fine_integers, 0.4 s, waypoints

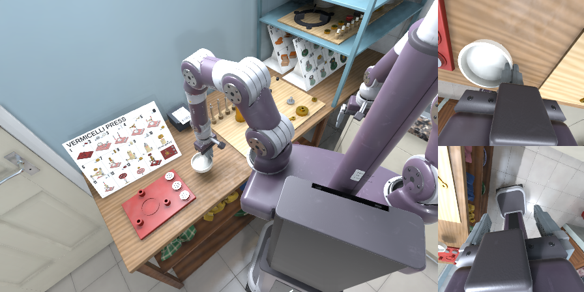R 370 -49 244, 0 0 -100, 0 -100 0, 94. L 155 485 80, 1 0 -100, 94 -34 1, 5. Base. Camera -340 94 948, 51 34 -79, 42 -90 -12
37036,-4881,24357,31403,-2,-39,9400,15476,48455,8030,25666,18073,153,507,0,0,0

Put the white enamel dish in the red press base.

36974,-4898,24373,31403,0,-31,9400,3113,56420,8880,22993,21504,53,0,4,3,-1
